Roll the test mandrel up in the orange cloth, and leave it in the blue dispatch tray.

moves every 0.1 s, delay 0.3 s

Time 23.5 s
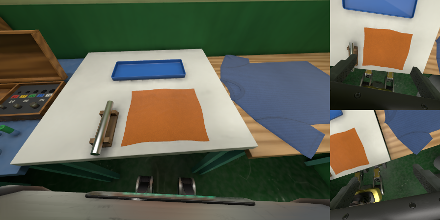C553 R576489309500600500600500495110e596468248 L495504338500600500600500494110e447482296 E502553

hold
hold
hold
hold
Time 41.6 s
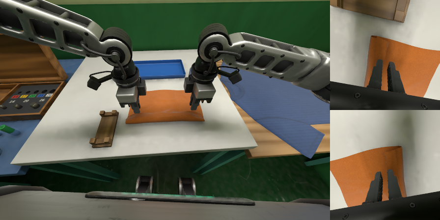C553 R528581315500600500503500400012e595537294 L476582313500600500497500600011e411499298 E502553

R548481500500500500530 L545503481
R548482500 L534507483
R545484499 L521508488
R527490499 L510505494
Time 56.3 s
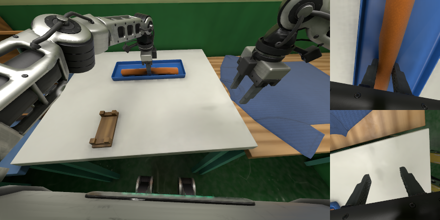C553 R562567315500600500503500400060e617530273 L481590383499599510495490599028e452526312 E502553

hold
hold
hold
L500487497
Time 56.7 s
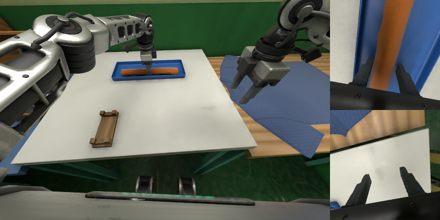C553 R562567315500600500503500400060e617530273 L481589383500599511495489599047e452526312 E502553

L501468492
L500458482498500500500
L500461470495501500523
L501463463493501499500e474466492
L503463459492501499500
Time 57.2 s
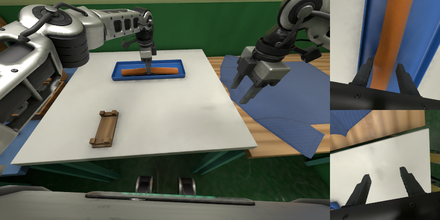C553 R562567315500600500503500400060e617530273 L481583382499599511495489599047e449521312 E502553

L503474469
L501490487
L500499498498500500500
hold
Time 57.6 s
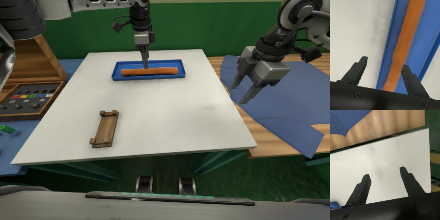C553 R562567315500600500503500400060e617530273 L481566367500600502496498600070e437506309 E502553

hold
hold
hold
hold
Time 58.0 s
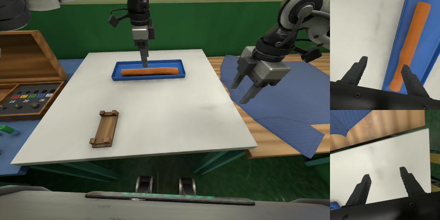C553 R562567315500600500503500400060e617530273 L482563363500600500497500600070e436504308 E502553

hold
hold
hold
hold
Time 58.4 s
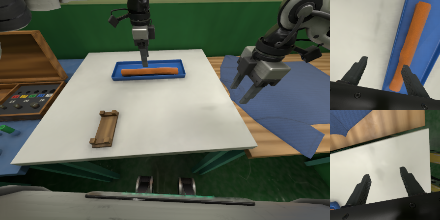C553 R562567315500600500503500400060e617530273 L482563363500600500497500600070e436504308 E502553

hold
hold
hold
hold
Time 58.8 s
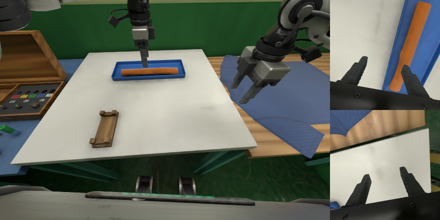C553 R562567315500600500503500400060e617530273 L482563363500600500497500600070e436504308 E502553

done
